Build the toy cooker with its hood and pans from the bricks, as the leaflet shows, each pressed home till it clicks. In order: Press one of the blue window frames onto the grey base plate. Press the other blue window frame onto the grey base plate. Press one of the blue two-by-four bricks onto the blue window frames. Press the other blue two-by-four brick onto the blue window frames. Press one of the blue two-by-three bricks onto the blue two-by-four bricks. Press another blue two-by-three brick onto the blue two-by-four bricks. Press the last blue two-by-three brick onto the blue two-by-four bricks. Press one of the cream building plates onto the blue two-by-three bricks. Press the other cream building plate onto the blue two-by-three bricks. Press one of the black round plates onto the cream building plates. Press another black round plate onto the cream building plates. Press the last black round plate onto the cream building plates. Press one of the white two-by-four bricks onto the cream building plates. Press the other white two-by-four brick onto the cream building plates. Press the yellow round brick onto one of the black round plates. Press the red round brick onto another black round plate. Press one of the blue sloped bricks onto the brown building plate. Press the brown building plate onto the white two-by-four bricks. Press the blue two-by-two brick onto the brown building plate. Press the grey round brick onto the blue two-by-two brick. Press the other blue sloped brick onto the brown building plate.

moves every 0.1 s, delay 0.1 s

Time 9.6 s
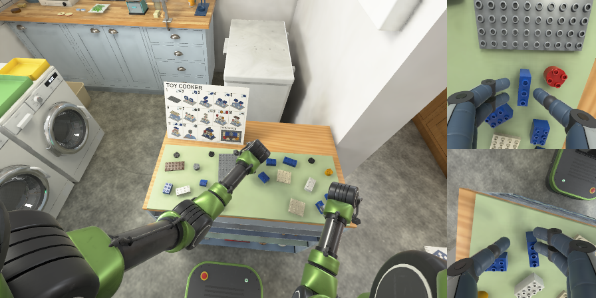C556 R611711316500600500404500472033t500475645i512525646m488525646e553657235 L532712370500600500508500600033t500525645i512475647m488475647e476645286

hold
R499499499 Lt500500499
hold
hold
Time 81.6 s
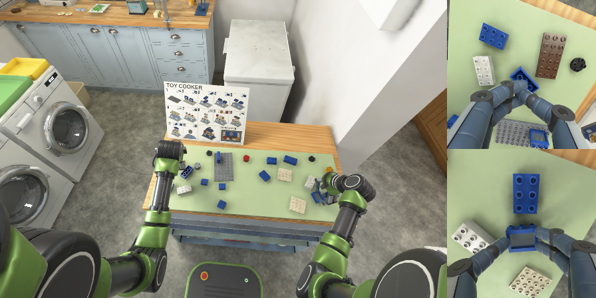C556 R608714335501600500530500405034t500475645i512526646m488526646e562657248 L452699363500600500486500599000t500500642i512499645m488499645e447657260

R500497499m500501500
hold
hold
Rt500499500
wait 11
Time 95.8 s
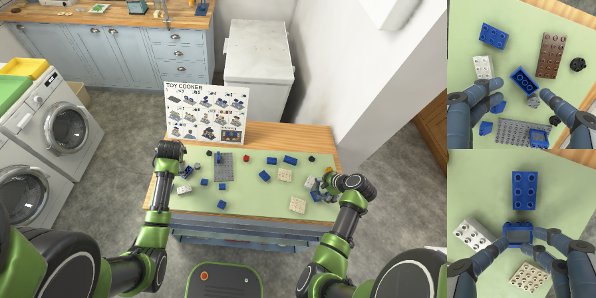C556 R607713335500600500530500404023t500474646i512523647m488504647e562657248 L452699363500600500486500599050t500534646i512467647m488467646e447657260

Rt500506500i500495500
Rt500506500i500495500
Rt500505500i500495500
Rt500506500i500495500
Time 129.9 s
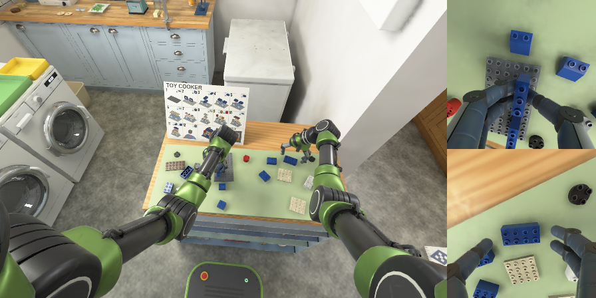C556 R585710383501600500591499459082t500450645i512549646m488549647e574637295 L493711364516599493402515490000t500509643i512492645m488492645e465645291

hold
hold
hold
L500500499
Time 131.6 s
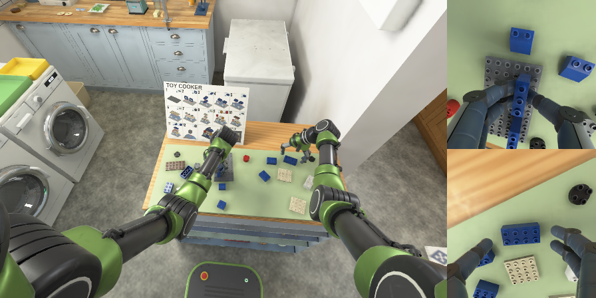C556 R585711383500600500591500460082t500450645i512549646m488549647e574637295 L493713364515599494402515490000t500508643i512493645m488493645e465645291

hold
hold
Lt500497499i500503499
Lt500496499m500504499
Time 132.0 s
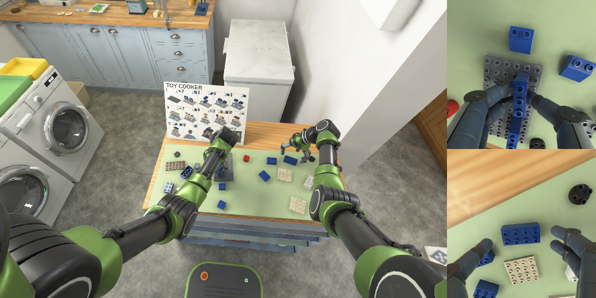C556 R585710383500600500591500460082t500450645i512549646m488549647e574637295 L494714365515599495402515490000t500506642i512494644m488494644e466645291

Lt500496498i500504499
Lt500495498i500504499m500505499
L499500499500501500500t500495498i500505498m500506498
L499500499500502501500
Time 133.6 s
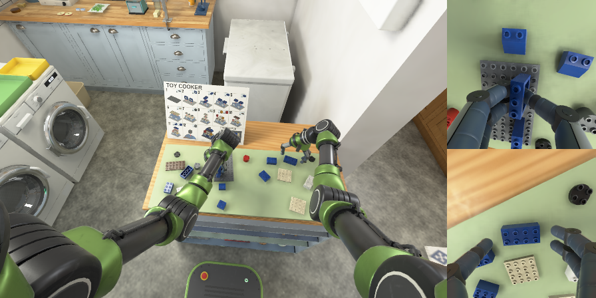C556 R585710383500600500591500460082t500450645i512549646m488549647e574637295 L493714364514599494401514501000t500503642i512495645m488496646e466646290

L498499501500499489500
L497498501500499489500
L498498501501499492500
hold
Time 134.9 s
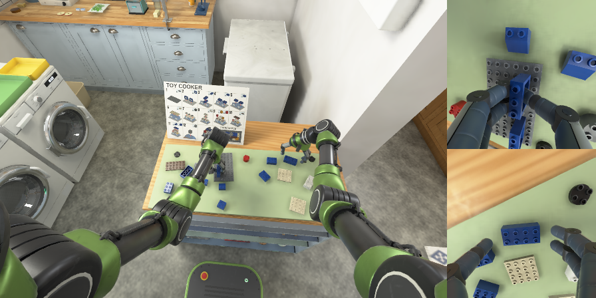C556 R585710383500600500591500460082t500450645i512549646m488549647e574637295 L493714365529595494404529499000t500503642i512495645m488496646e461648288

L499503499
L499503498
hold
hold
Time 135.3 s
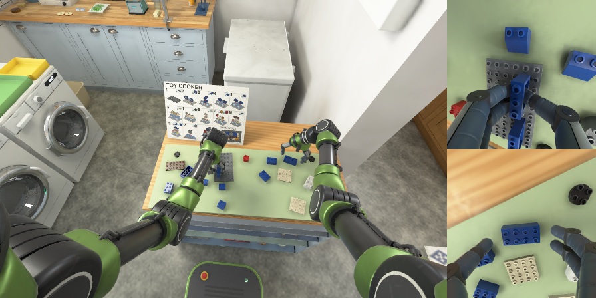C556 R585710383500600500591500460082t500450645i512549646m488549647e574637295 L493715365531595494405531499000t500503642i512496645m488496646e461648287

hold
L500500498501498502500
L500501498502497504500
hold
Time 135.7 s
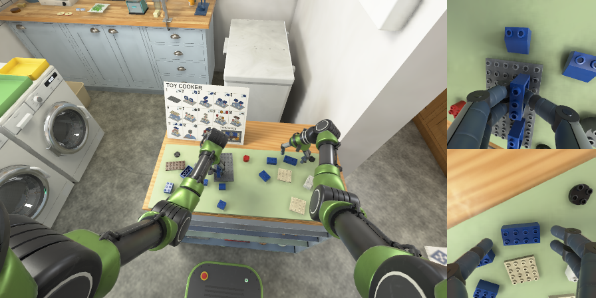C556 R585710383500600500591500460082t500450645i512549646m488549647e574637295 L493715364529596496404529498000t500503642i512496645m488496646e461648287

L500502498
L500503499500499501500
L500504499
Lt500495498
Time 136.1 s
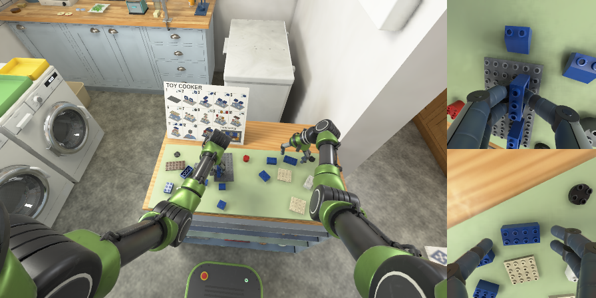C556 R585710383500600500591500460082t500450645i512549646m488549647e574637295 L493716365527596497404527497000t500503642i512496645m488496646e462648287

R499499499
L499502499
hold
L499501500
R499499499 L499499500
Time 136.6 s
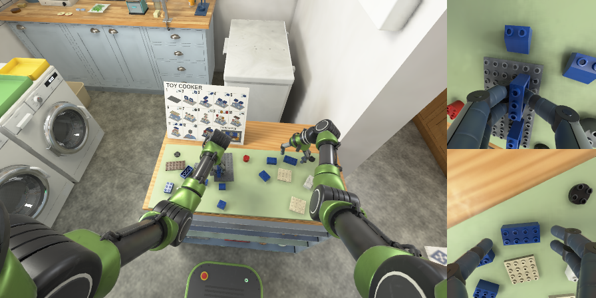C556 R585711383500600500591500460082t500450645i512549646m488549647e574637295 L493716365527596497404527496000t500503642i512496645m488496646e462648288

hold
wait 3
L500500498503501500500
L500500498505501500500
L500501498
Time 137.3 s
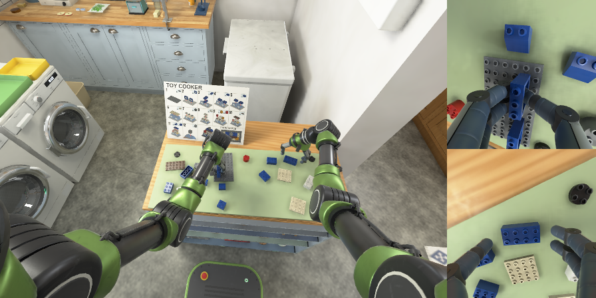C556 R585711383500600500591500460082t500450645i512549646m488549647e574637295 L493716365527596499404527498000t500503642i512496645m488496646e461648286

L499503498
L499504499
L499505499
hold
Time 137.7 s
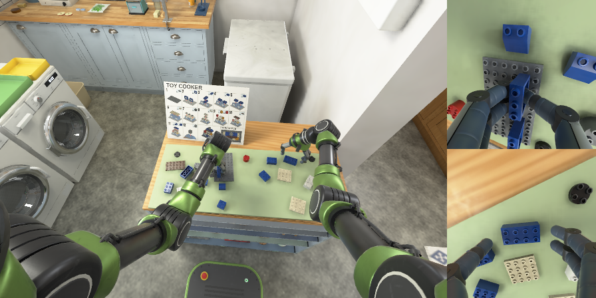C556 R585710383500600500591500460082t500450645i512549646m488549647e574637295 L493716365527596501404527498000t500503642i512495645m488496646e461649285

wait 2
L499503499
L499501499
L499499499
hold
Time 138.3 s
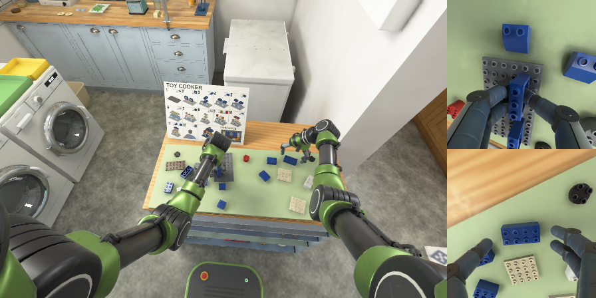C556 R585710383500600500591500460082t500450645i512549646m488549647e574637295 L493716365527596501404527498000t500503642i512495645m488496646e461649285

L499499499
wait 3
L499498499
hold
L499497499
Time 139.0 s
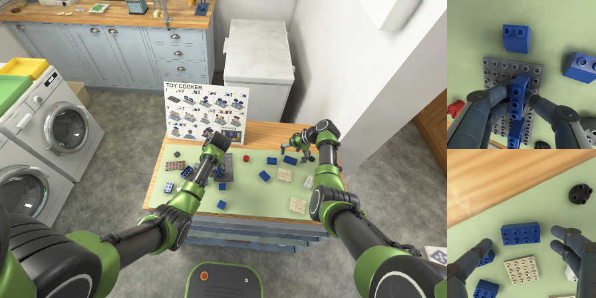C556 R585710383500600500591500460082t500450645i512549646m488549647e574637295 L493716364527596501404527498000t500503642i512496645m488496646e461649285

hold
L500497499
hold
hold
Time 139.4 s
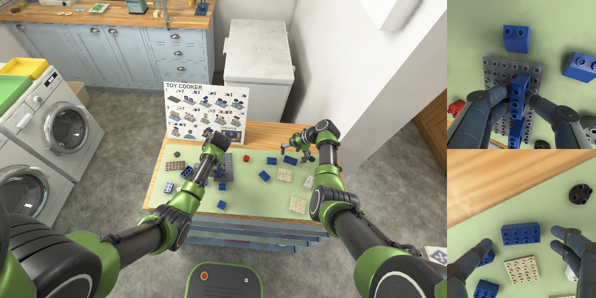C556 R585710383500600500591500460082t500450645i512549646m488549647e574637295 L493715364527596501404527498000t500503642i512496645m488496646e461649285

hold
hold
hold
hold
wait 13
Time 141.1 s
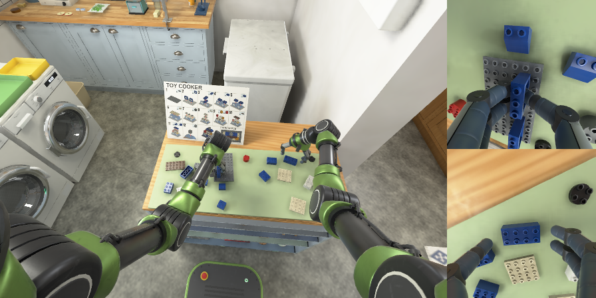C556 R585710383500600500591500460082t500450645i512549646m488549647e574637295 L493715364527596501404527498000t500503642i512496645m488496646e461649285

hold
hold
hold
hold
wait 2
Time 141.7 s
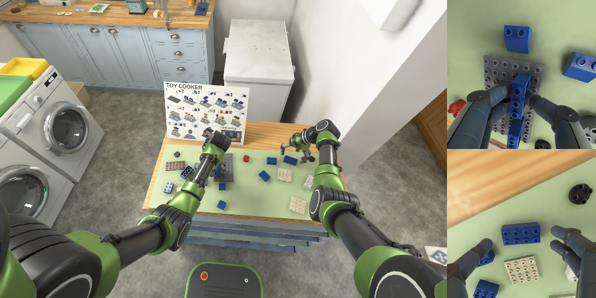C556 R585710383500600500591500460082t500450645i512549646m488549647e574637295 L493715364527596501404527498000t500503642i512496645m488496646e461649285

hold
hold
hold
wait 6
L499501499
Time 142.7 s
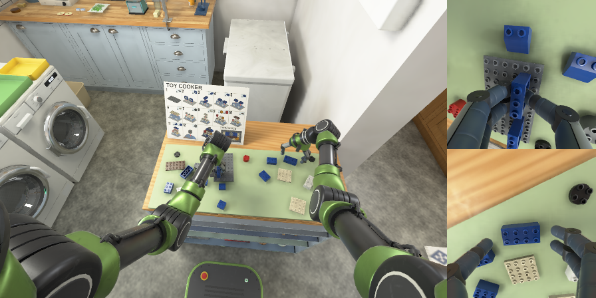C556 R585710383500600500591500460082t500450645i512549646m488549647e574637295 L493715364527596501404527498000t500503642i512496645m488496646e461649285

L499503499
hold
L499502499
hold
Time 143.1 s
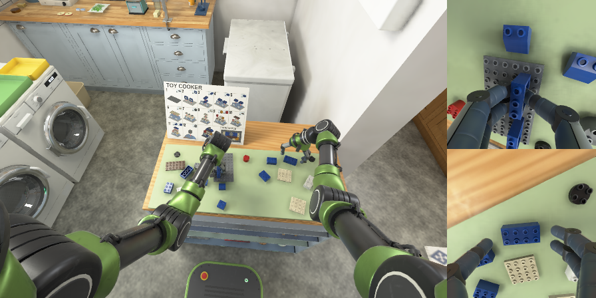C556 R585710383500600500591500460082t500450645i512549646m488549647e574637295 L493716364527596501404527498000t500503642i512496645m488496646e461649285

Lt500497499i500504499m500503498
Lt500501501i500500501m500499500
Lt500506502i500496501m500495501
Lt500507502i500494501m500494501
Lt500506502i500495500m500495500
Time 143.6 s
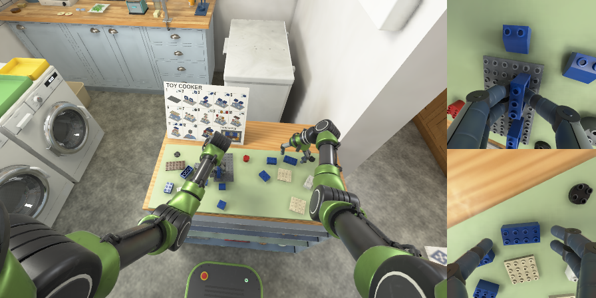C556 R585710383500600500591500460082t500450645i512549646m488549647e574637295 L493716365527596501404527498000t500506643i512492646m488492646e461649285

L500501500t500505502
Lt500505502
L500500499t500506502
L499499499500500501500t500511502i500496500m500496500
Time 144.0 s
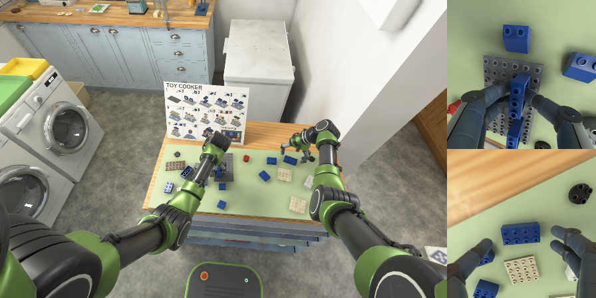C556 R585710383500600500591500460082t500450645i512549646m488549647e574637295 L493716365527596501404527498002t500508643i512489646m488489646e461649285

L499499499500500504500t500515503i500493500m500494500
L499498499500500507500t500514503i500495500m500496500
L501498499500500510500t500515502i500490501m500490501
L502499499500500512500t500507501i500495501m500494501
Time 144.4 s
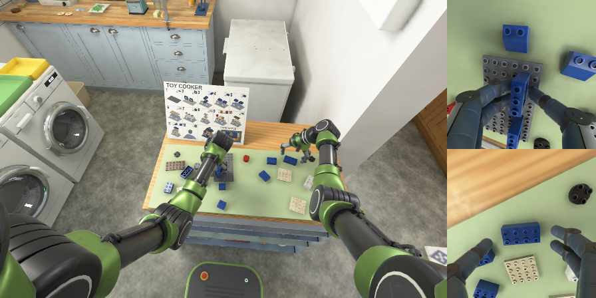C556 R585710383500600500591500460082t500450645i512549646m488549647e574637295 L493715365520598501402520498023t500523646i512482646m488482646e463648286

L502498500500500513500t500508500i500489500m500489500
L501496499500500512500
L500494498500500511500
L500491497500500509500m500497500
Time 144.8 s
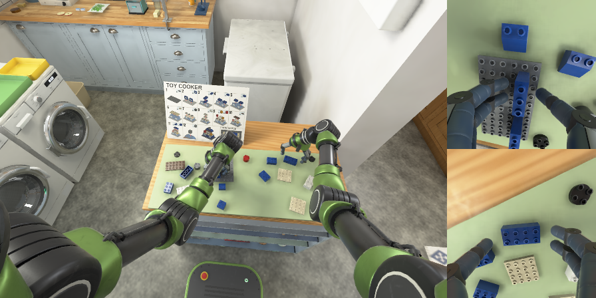C556 R585711383500600500591500460082t500450645i512549646m488549647e574637295 L493714364506600500400506498041t500530646i512472646m488472647e467646288

L499485498500500506500
L499479499
L499477500
L499478499
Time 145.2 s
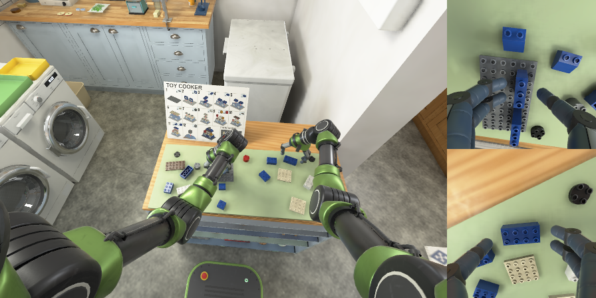C556 R585711383500600500591500460082t500450645i512549646m488549647e574637295 L493710364501600501400501498042t500530646i512471646m488471647e468646289

L500485499
hold
hold
hold
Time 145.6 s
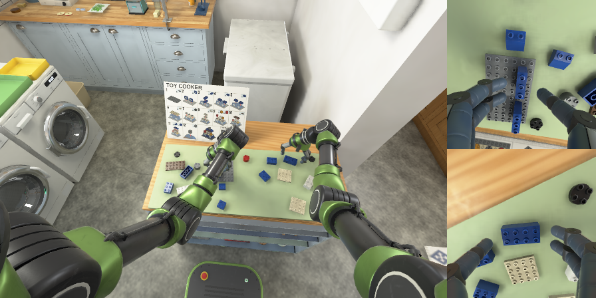C556 R585710383500600500591500460082t500450645i512549646m488549647e574637295 L493705364501600500400501498042t500530646i512471646m488471647e468646289

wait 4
L498500499
hold
hold
hold
R499500498 L493496499500503501500t500502500i500498500m500498500
L485493499500507501500
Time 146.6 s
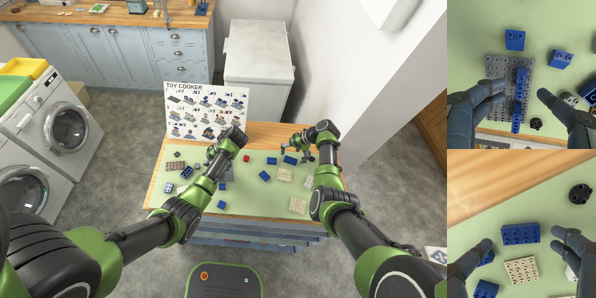C556 R585711383500600500591500460082t500450645i512549646m488549647e574637295 L493705364501600500400501498042t500530646i512471646m488471647e468646289

R499502497 L474491498500511500500m500498500
R498503496 L466490497500515500500
R497504496 L461492496500517500500
R497505496 L461494498500518500500
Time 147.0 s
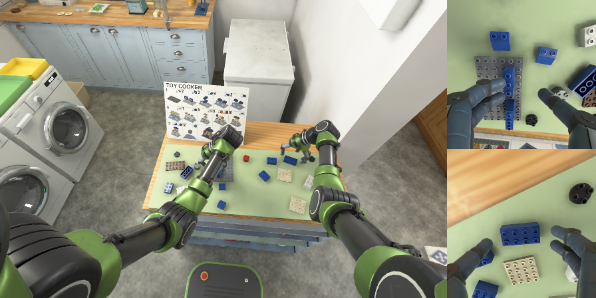C556 R584712382500600500591500460082t500450645i512549646m488549647e574637294 L485702364501600500401501512046t500532646i512469646m488469647e462649283

R498505498 L461497500500518500500
R499506498 L460500501500518500500
R500506500 L460504501501518500500
R500506499 L461508499501518501500
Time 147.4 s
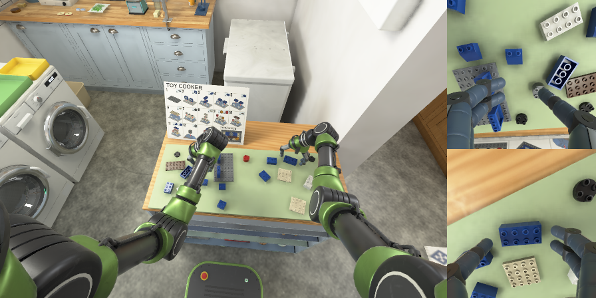C556 R584714382500600500591500460082t500450645i512549646m488549647e574637295 L472702364501600499405501532046t500532646i512469646m488469647e456653277

R500505499 L462512498501518501500
R500504499 L463515498501517500500
R500503499 L468516498500514500500
R499503499 L474513499500511500500
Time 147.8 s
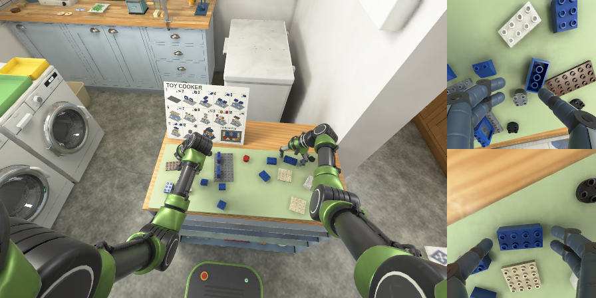C556 R584716382500600500591500460082t500450645i512549646m488549647e574636295 L461705364501600500413501549046t500532646i512469646m488469647e452654272

L484508500
hold
L497501499501501500500
hold
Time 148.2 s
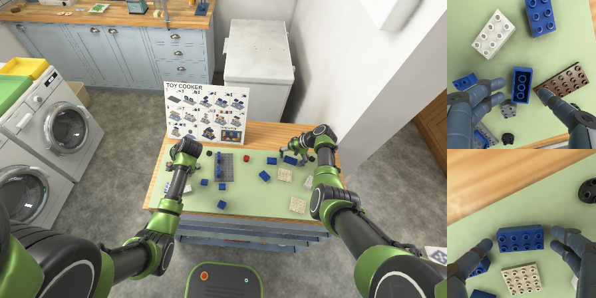C556 R584717382500600500591500460082t500450645i512549646m488549647e574636296 L454709364501600499418501557046t500532646i512469646m488469647e450655270

hold
L500499499
hold
hold
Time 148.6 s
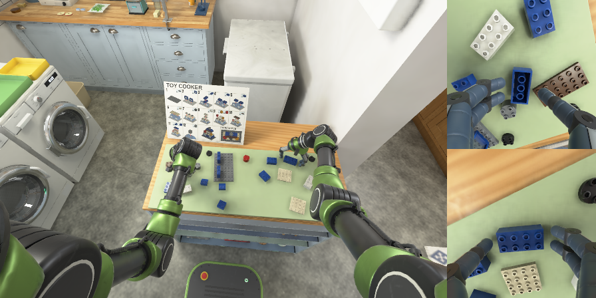C556 R584717382500600500591500460082t500450645i512549646m488549647e574636296 L454709364501600500418501557046t500532646i512469646m488469647e450655269

L501499500
hold
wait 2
Rt500505500i500495500m500496500
Rm500495500
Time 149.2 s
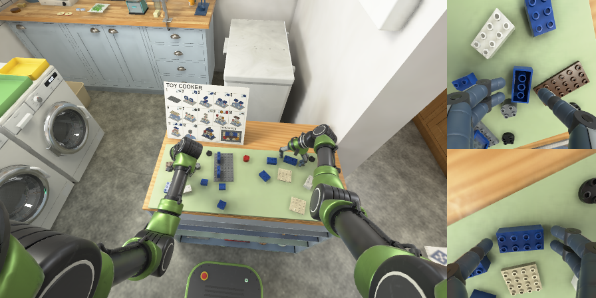C556 R584717382500600500591500460082t500450645i512549646m488549647e574636296 L455709365501600500418501557046t500532646i512469646m488469647e450655269

Rt500505500i500495500
Rt500505500i500495500m500495500
Rt500505500i500495500m500495500
Rt500505500i500495500m500495500
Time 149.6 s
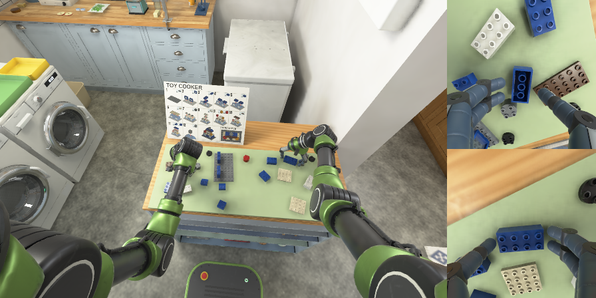C556 R584717382500600500591500460070t500456645i512543646m488544647e574636296 L455709365501600500418501557046t500532646i512469646m488469647e450655269

Rt500505500i500495500m500495500
Rt500505500i500495500m500495500
Rt500505500i500495500m500495500
Rt500505500i500495500m500495500
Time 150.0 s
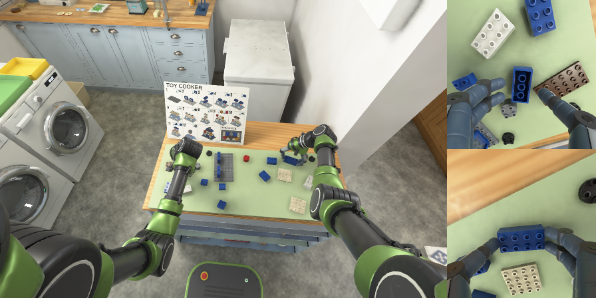C556 R584717382500600500591500460060t500461645i512538646m488538647e574636296 L455709365501600500418501557046t500532646i512469646m488469647e450655269

Rt500505500i500495500m500495500
Rt500505500i500495500m500495500
Rt500499500i500495500m500495500
Rt500499500m500494500
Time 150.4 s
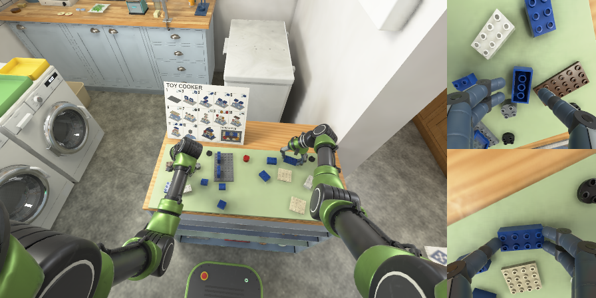C556 R585716382500600500591500460055t500464645i512536647m488536647e574636296 L455709365501600500418501557046t500532646i512469646m488469647e450655270

Ri500495500
Ri500495500m500495500
Ri500495500m500495500
R499504498m500495500
R499501498i500495500m500495500
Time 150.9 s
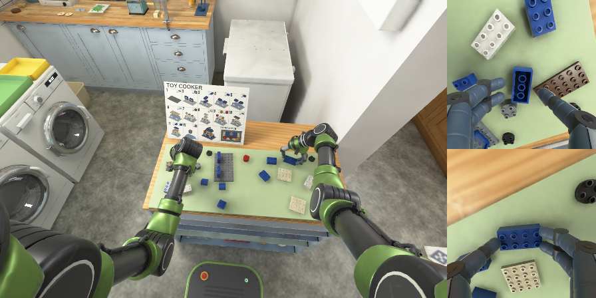C556 R585715383501600500591499459053t500462645i512532646m488532647e574636297 L455709365501600500418501557046t500532646i512469646m488469647e450655270

R499501498m500495500
Ri500496500m500495500
Ri500496500m500495500
Ri500496500m500495500
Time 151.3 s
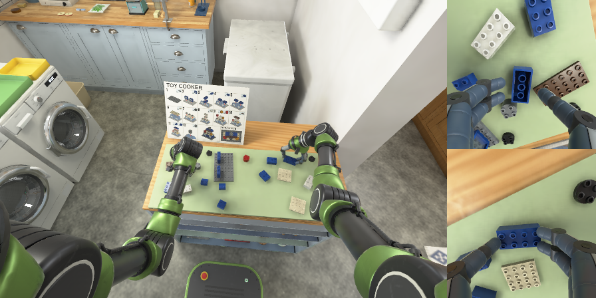C556 R585715382501600500591499459049t500462645i512529646m488528646e574636296 L455709365501600500418501557046t500532646i512469646m488469647e450655270

Rm500495500
Ri500496500m500495500
Rm500495500
Ri500496500m500495500
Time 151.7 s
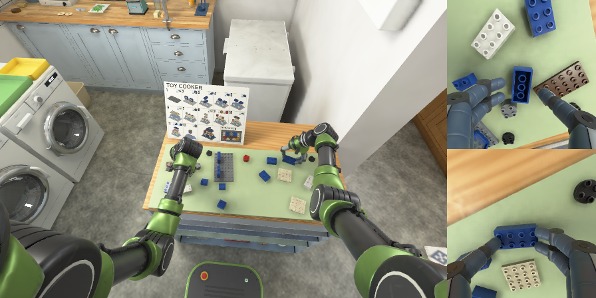C556 R585715382501600500591500459046t500462645i512526646m488525646e574636296 L455709365501600500418501557046t500532646i512469646m488469647e450655270

Rm500495500
Ri500496500m500499500
hold
Ri500496501
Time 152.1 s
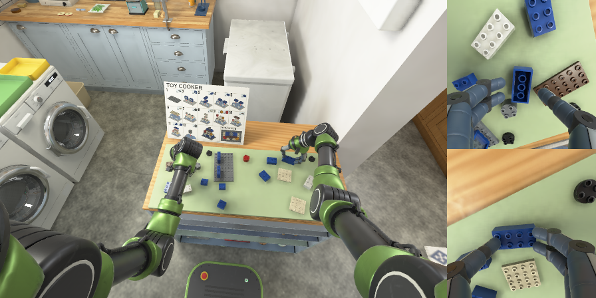C556 R585715382500600500591500459044t500462645i512523646m488523647e574636296 L455709365501600500418501557046t500532646i512469646m488469647e450655270

R499502498t500505500i500509500m500509500
R498500499t500506500i500510500
R498497499
R498494499i500504500
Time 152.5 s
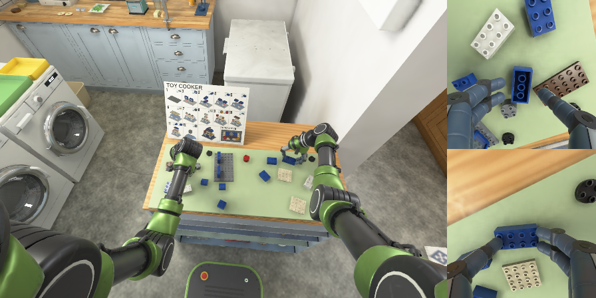C556 R584715382500600500591500460048t500465645i512530646m488530646e574637295 L455709365501600500418501557046t500532646i512469646m488469647e450655270

R498492498t500497500i500505500m500505500
R496493499t500487500i500513500m500513500
R494494501t500487500m500513500
R494497502i500509500
